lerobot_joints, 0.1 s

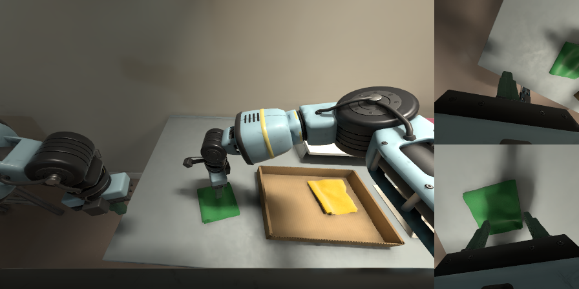R joints 114 7 -116 91 95 -65 -21, 448 4 70, 0 0 -100, 98 22 0, 72. L joints 133 62 -120 139 -90 75 -93, 323 253 168, 0 -1 -100, 22 -98 1, 0. Torso joints 459. Base. Head 0 46. Camera 162 0 577, 70 0 -72, 0 -100 0
{"right_j1.pos": 114.2, "right_j2.pos": 7.1, "right_j3.pos": -116.0, "right_j4.pos": 90.7, "right_j5.pos": 94.5, "right_j6.pos": -64.8, "right_j7.pos": -21.2, "right_grip.pos": 66, "left_j1.pos": 132.5, "left_j2.pos": 61.9, "left_j3.pos": -119.9, "left_j4.pos": 139.4, "left_j5.pos": -90.2, "left_j6.pos": 75.5, "left_j7.pos": -92.5, "left_grip.pos": 0, "t1.pos": 458.7, "forward.pos": 0.0, "left.pos": 0.0, "turn_left.pos": 0.0, "pan.pos": -0.1, "tilt.pos": 45.7}

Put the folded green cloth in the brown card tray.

{"right_j1.pos": 114.0, "right_j2.pos": 6.8, "right_j3.pos": -115.9, "right_j4.pos": 90.1, "right_j5.pos": 94.4, "right_j6.pos": -64.7, "right_j7.pos": -21.3, "right_grip.pos": 66, "left_j1.pos": 133.1, "left_j2.pos": 62.7, "left_j3.pos": -119.8, "left_j4.pos": 139.6, "left_j5.pos": -89.9, "left_j6.pos": 76.4, "left_j7.pos": -93.1, "left_grip.pos": 0, "t1.pos": 458.9, "forward.pos": 0.0, "left.pos": 0.1, "turn_left.pos": 0.0, "pan.pos": -0.1, "tilt.pos": 45.7}
